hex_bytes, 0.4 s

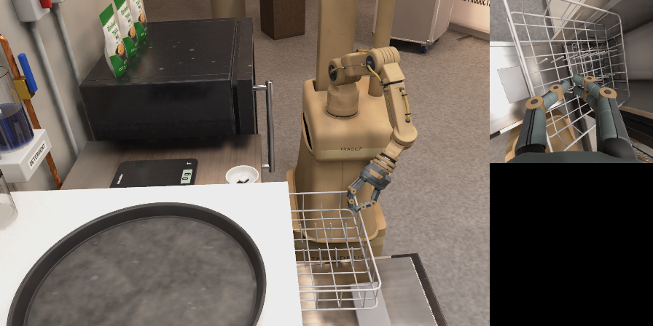R 256 804 914, -58 72 -38, -81 -55 19, 3, tips 0 -9 122, 10 8 123, -10 8 123. Camera 1413, -3 57 82, 100 6 0

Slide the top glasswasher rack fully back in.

6B43638346E3792707F6B800800800800800800800800800
